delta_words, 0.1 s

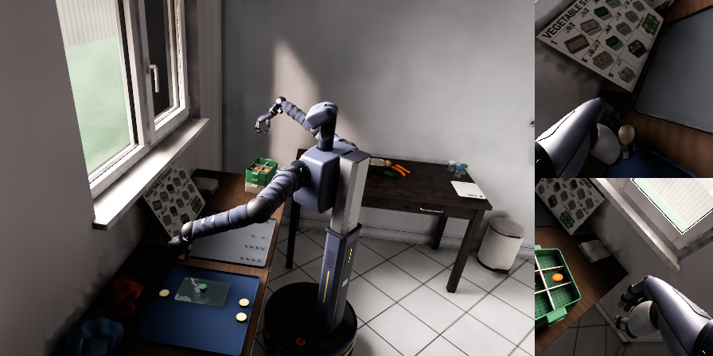R 15 829 2260, 0 100 0, -99 0 -16, 14, tips 15 32 125, 21 61 125, 4 61 126, -12 62 122, -28 63 109. L -311 1062 1301, 0 100 -1, 65 -1 -76, 20, tips 15 -23 124, 15 -72 125, 6 -44 66, -9 -40 58, -21 -39 53. Base. Camera 1119, 2 45 89, 100 -5 0

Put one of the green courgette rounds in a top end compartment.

R right 0 close 1t500500500m500500500r500500500l500500500 L right 18 up 14 away 49 cw 1 close 15t501491498i502510498m500500498r500499499l500499498 B500500500
